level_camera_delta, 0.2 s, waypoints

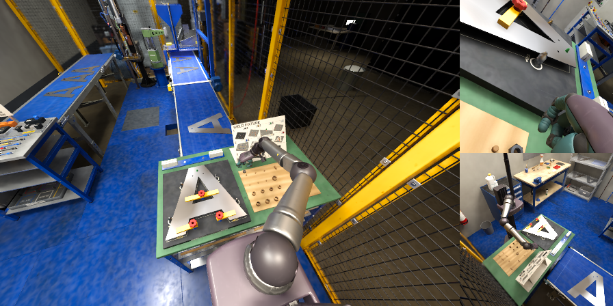R 100 838 661, 0 100 0, -99 0 -11, 18, tips 16 24 106, 17 70 107, 6 43 74, -10 40 66, -21 39 60. Base. Camera 896, 0 72 69, 100 0 0

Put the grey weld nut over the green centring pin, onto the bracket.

R500510500500500500501t500500500i500500500m500500500r500501500l500500500
